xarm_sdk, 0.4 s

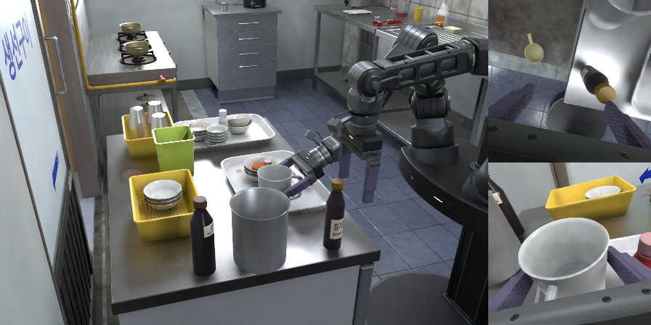R 662 -67 81, 90 8 -43, 9 -100 0, 110. L 549 199 217, 0 0 -100, 0 -100 0, 110. Camera 1056 1050 777, -23 -86 -46, -96 27 -1
right.set_servo_cartesian([662.2, -66.8, 80.5, -179.9, -64.8, 5.1])
right.set_gripper_position(850)
left.set_servo_cartesian([549.4, 199.2, 217.3, 180.0, 0.1, 0.0])
left.set_gripper_position(850)

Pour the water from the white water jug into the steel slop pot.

right.set_servo_cartesian([663.0, -66.4, 80.6, -180.4, -65.2, 5.5])
right.set_gripper_position(711)
left.set_servo_cartesian([549.4, 199.2, 217.2, 180.0, 0.0, 0.0])
